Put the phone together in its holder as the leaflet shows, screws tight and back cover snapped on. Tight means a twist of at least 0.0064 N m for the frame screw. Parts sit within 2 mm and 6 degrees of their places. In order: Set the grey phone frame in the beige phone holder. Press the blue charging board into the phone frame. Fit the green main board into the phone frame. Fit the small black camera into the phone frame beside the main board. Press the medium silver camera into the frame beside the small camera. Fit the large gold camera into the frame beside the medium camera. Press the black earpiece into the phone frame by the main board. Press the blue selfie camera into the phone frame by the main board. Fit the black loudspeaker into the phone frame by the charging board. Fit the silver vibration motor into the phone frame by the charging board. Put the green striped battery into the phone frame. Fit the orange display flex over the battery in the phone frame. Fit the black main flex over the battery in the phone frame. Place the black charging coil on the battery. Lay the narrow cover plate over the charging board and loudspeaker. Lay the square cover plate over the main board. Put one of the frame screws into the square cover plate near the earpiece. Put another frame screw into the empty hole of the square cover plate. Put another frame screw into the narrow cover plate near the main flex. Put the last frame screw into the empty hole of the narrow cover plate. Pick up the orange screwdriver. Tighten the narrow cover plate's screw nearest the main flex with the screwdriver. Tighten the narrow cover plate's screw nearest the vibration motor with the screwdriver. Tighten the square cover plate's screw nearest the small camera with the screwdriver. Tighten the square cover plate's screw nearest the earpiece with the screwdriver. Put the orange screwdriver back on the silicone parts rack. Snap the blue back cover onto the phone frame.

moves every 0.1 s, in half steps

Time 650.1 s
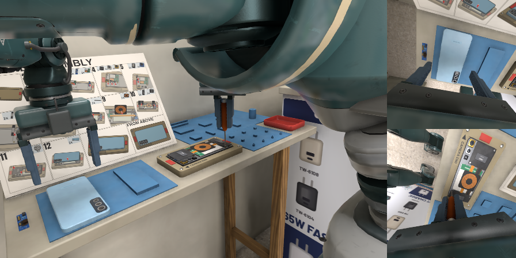C518 R519549402500600500406500534015e576511447 L440552354498600501579500561092e437490279

R500502503498522499500
R499504502500522497500
R500502500501522498500
R500502500501520498500
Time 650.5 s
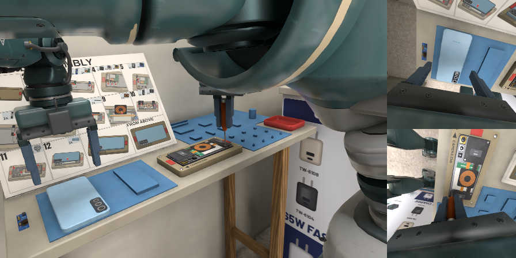C518 R519549402500600499414500550015e576511447 L440552354498600501579500561092e437490279

R502502501500516500500
hold
hold
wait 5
R500500500
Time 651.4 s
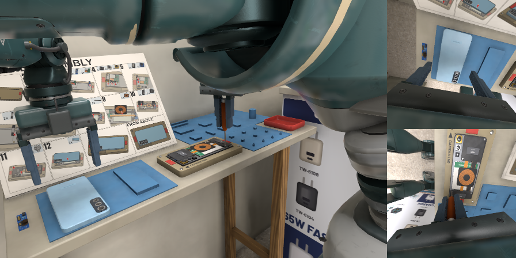C518 R519549402499600499416500555015e576512447 L440552354498600501579500561092e437490279

Re495484504
R500498500
R500494500500492500500e498476506
R500494500500456500500
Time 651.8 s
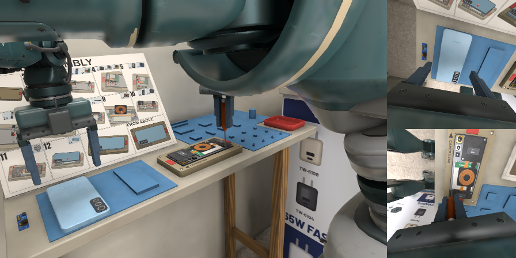C518 R519549402500600499415500553015e575509448 L440552355499600501579501561092e437490279

R500496500500418500500
R499500502500396500500
R499500502500392500500
R500500500500394500500
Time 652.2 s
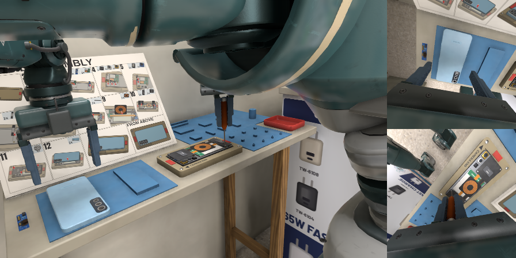C518 R518548403500600499401500488015e575505448 L440552355498600501579500561092e437490279

R498500499500392500500
R500500500500392500500
R500498500500392500500
R500498500500392500500
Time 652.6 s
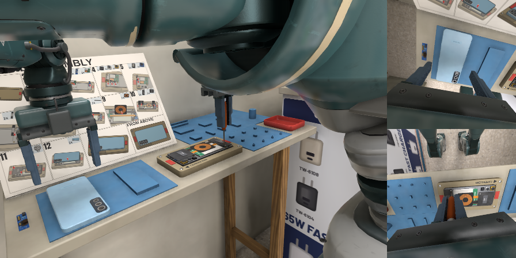C518 R518548403501600500431501428015e575503449 L440552355499600501579500561092e437490279

R498500499500392500500
R498500499500392500500
R502500501499394502500
R502500501499392502500
